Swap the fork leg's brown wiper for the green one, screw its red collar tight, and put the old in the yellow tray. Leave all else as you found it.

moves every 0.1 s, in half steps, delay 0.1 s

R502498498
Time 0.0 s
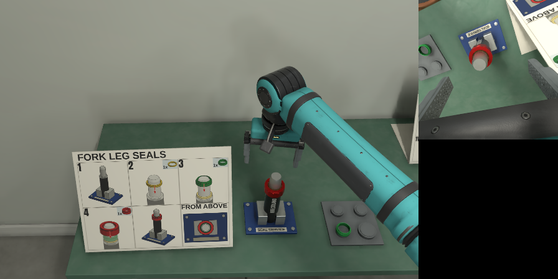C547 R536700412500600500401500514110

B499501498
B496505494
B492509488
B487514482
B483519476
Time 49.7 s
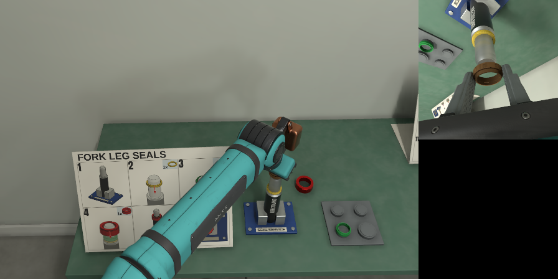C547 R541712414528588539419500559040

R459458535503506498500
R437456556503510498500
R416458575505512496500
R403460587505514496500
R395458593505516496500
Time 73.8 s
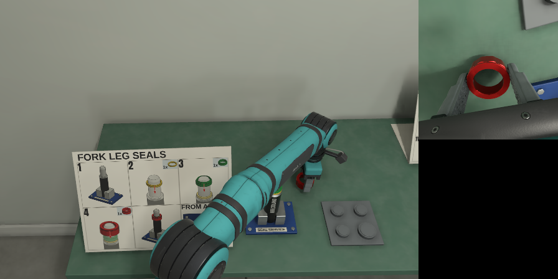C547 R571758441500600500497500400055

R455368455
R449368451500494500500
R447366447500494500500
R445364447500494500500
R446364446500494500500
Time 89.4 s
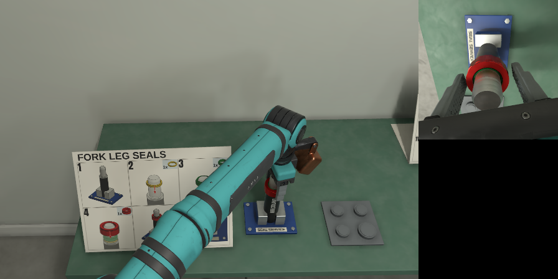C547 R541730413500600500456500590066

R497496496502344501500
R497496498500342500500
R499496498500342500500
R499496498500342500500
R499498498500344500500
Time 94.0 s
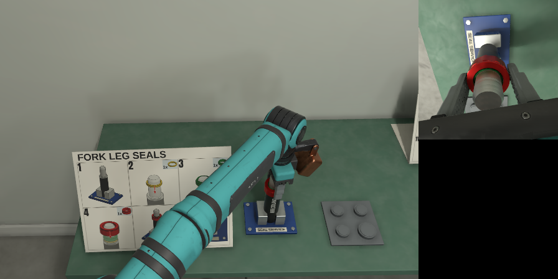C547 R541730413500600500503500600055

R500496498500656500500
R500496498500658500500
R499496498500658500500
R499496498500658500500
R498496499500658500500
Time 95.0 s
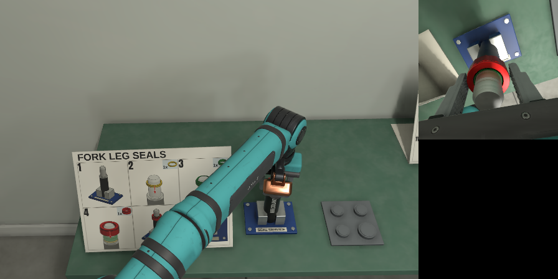C547 R541730413500600500598500481066

hold
R500498498500492500500
R500498498500454500500
R500496498500408500500
R498496498500372500500
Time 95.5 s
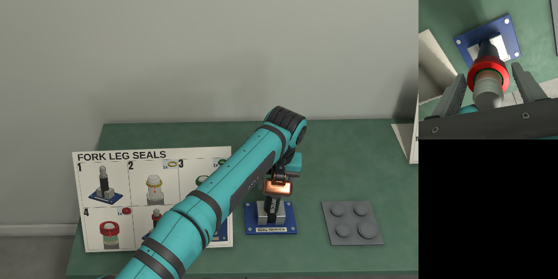C547 R541730413500600500600500498066

R498496498500352500500
R496496497500346500500
R497498497501344498500
R498498496501344498500
R499498499501344499500
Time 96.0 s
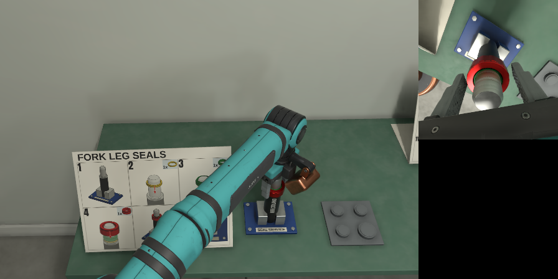C547 R541729413500600500556500583066

R499498498500342500500
R499498498500342500500
R500496498500342500500
R498496498502344500500
R499496498502344500500
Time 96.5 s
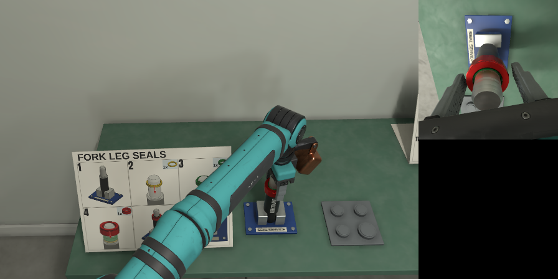C547 R541729413500600500456500590066

R497498496502344501500
R498498496500342500500
R497498497500342500500
R499496498500342500500
R499496498500344500500
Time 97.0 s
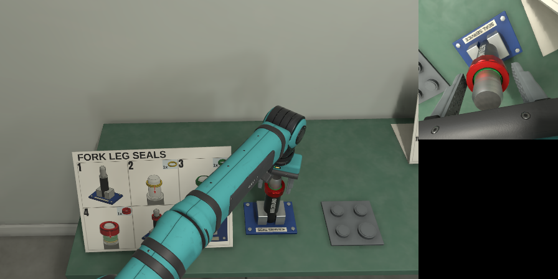C547 R541730413500600500400500507066

R500496498500344500500
R498498498500344500500
R499498497500342500500
R499498497500342500500
R499496499500342500500
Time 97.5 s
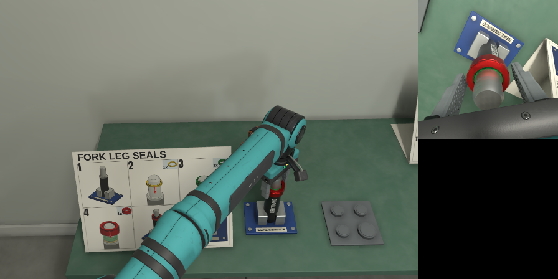C547 R541730413500600500443500417066

R498496497500344500500
R497496497500344500500
R497496496500352500500
R498496498500390500500
R498496498500434500500
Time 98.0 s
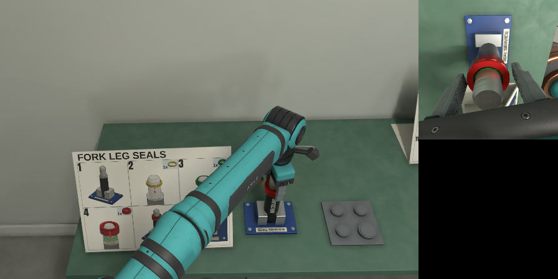C547 R541729413500600501538500407066

hold
R499498497500490500460
R499498497500498500460
R498498499500500500460
R498498499500500500490
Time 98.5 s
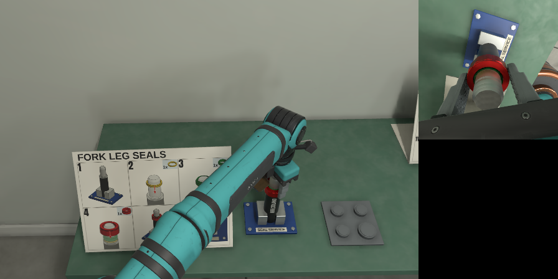C547 R541729413500600500549500413054

R498498499500500500490
R498498499500500500490
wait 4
R498498499500546500500
R498498499500594500500
R498498499500632500500
R500498500500650500500
R500498498500656500500
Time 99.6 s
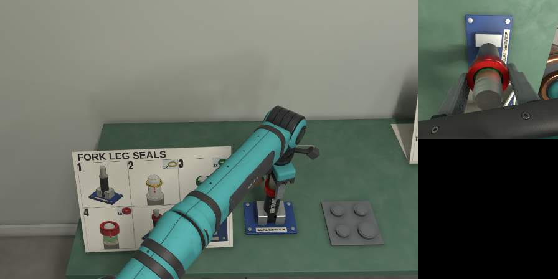C547 R541729413500600500506500400054

R500498498500658500500
R500498498500658500500
R499498498500658500500
R499498498500658500500
R498498499500658500500
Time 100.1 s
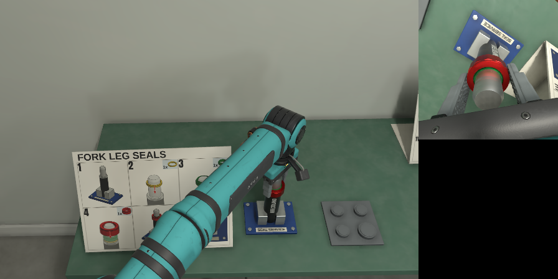C547 R541729413500600500412500453054

R499498497500658500500
R499498498500656500500
R498498498500656500500
R498498498500656500500
R497498499500658500500
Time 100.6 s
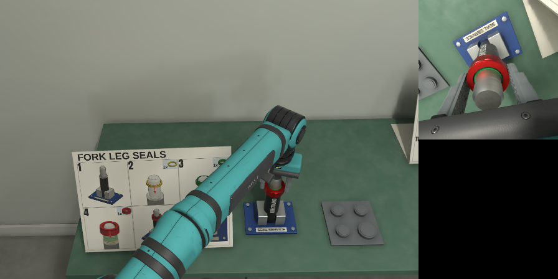C547 R541729413500600500410500543054

R498498497500658500500
R499498499500658500500
R498498499500658500500
R499498497500656500500
R498498498500656500500
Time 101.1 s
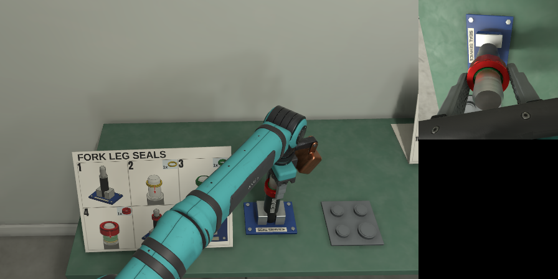C547 R541730413500600500493500600054

R498498498500656500500
R498496499500658500500
R499496498500658500500
R499496498500658500500
R498496499500658500500
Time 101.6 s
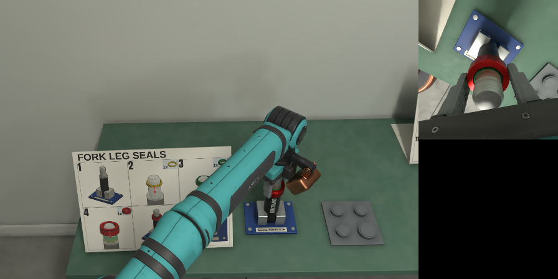C547 R541730413500600500582500557054

R498498499500650500500
R500498500500610500500
R500496500500566500514
R500496500500528500512
hold
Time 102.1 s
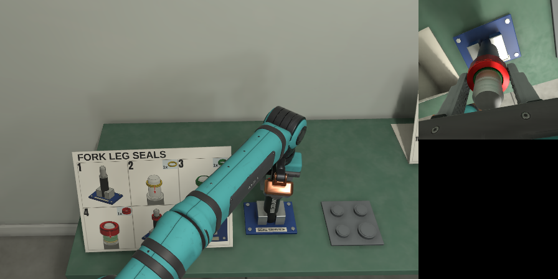C547 R541730413500600500598500482066

hold
R497498496500494500500
R497498496500458500500
R497498496500416500500
R498496498500380500500
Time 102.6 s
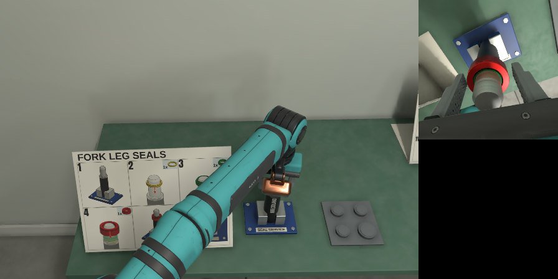C547 R541730413500600500599500489066

R498496498500364500500
R498496498500358500500
R499498497501356498500
R498498499501356498500
R498496499501356498500
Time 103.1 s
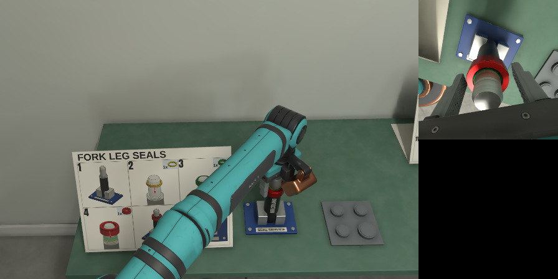C547 R541730413500600500571500571066

R499496498500356500500
R498496496500356500500
R497498497500356500500
R498498496502356500500
R498498498502356500500
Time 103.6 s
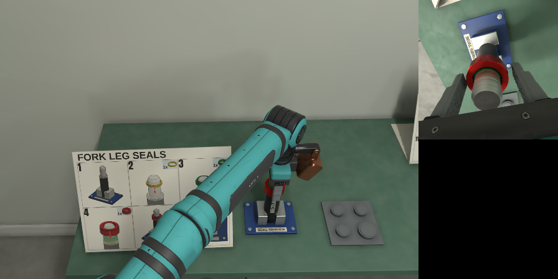C547 R541730413500600500473500596066

R499496498502356501500
R499496497500356500500
R500496497500356500500
R500498497500356500500
R499498498500356500500
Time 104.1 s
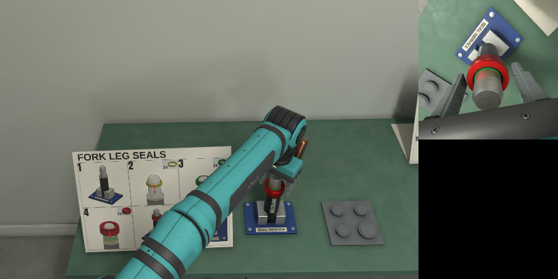C547 R541729413500600500409500542066

R499498496500356500500
R497498496500356500500
R498496498500356500500
R499496498500362500500
R499496497500398500500
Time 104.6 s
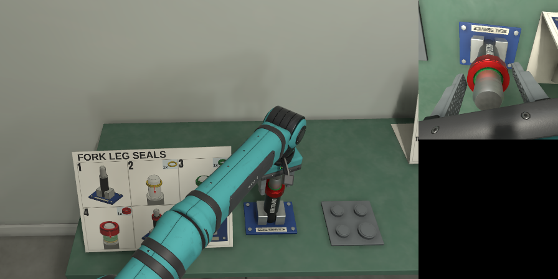C547 R541730413500600500413500450066

hold
hold
R499498499500492500460
R499498498500498500460
R499498498500498500460
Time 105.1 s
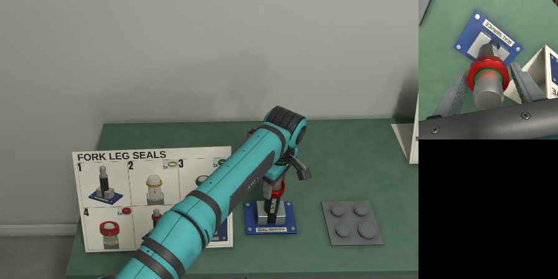C547 R541729413500600500436500423055

R499498498500500500490
R499498498500500500490
R499498498500500500490
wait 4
R499498498500542500500
R497498500500586500500
R497498500500624500500
R497496500500640500500
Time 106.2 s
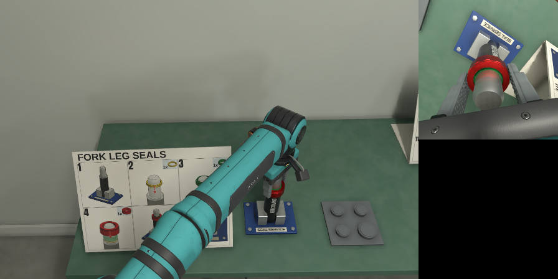C547 R541729413500600500420500440055

R498498499500644500500
R498498499502646501500
R498496500502646500500
R498496500502646500500
R498496498502646500500
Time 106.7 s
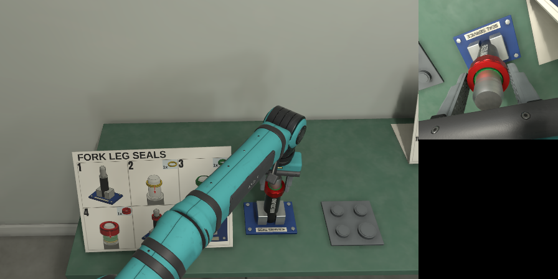C547 R541730413500600499405500530055

R497498499502648499500
R497498499502648499500
R499496499500648500500
R498496499500646500500
R499496497500646500500
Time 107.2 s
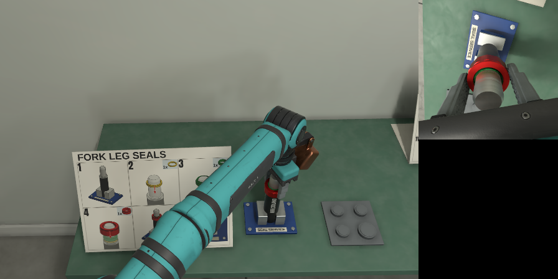C547 R541730413500600500472500596055

R498496498500646500500
R500496498500646500500
R500496498500646500500
R499496498500644500500
R499496498500634500500
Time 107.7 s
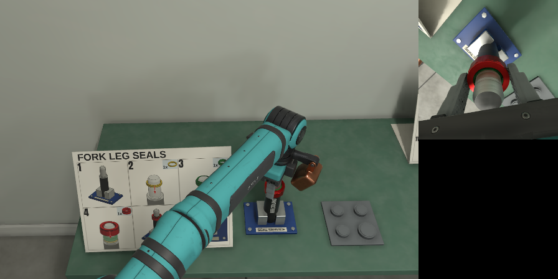C547 R541730413500600500563500578055

R499496499500620500500
R498496499500612500500
R498496499500602500500
R498496499500576500500
R498496498500546500490
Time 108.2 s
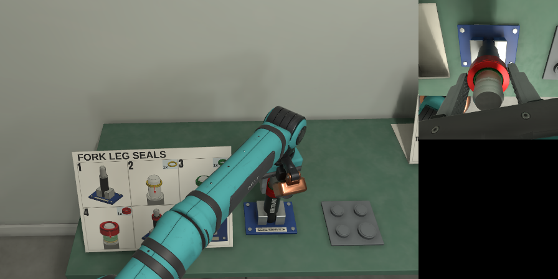C547 R541730413500600500599500512056

R498496498500520500490
R498496496500508500490
hold
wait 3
R498496496500504500530
hold
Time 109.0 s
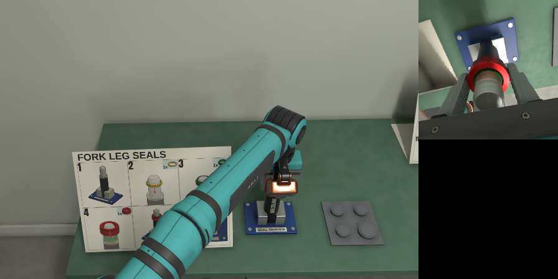C547 R541730414500600500600500500054

hold
hold
R498486498
R500466498
R500434496
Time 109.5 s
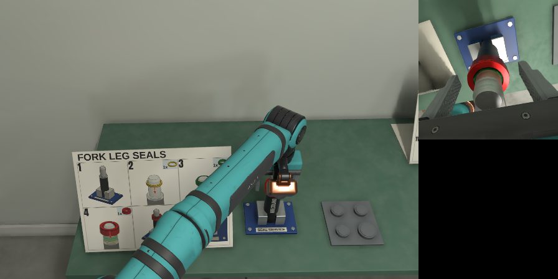C547 R541729413500600500600500498084

R500402498
R492380490510500500500
R478374476526500500500
R461378461544500499500
R449384445558500499500
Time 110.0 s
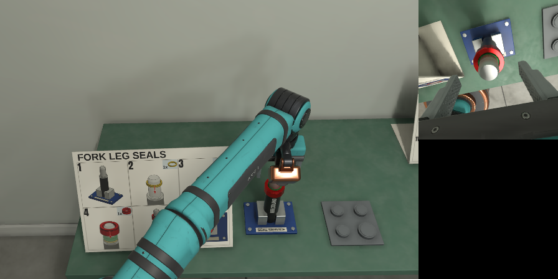C547 R540710412500600507600500498084

R449400443560500499500
R455418451554500499500
R467442465540502499500
R482466480
hold
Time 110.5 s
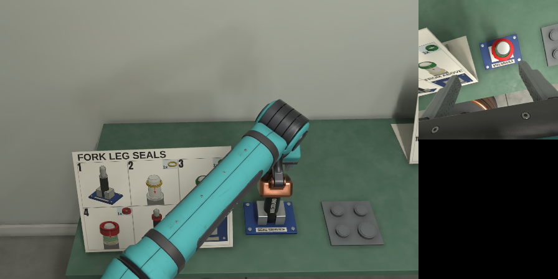C547 R531694403500592540600500498084

hold
hold
hold
hold
hold
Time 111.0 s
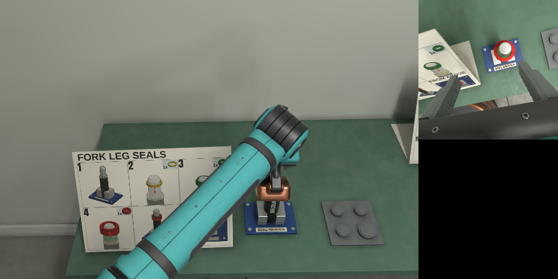C547 R531693403501591542600500498084

hold
hold
hold
hold
hold
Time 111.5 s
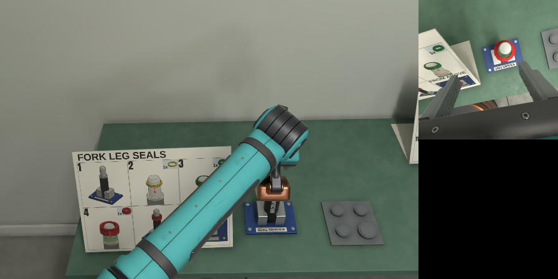C547 R531693403501591542600500498084

done
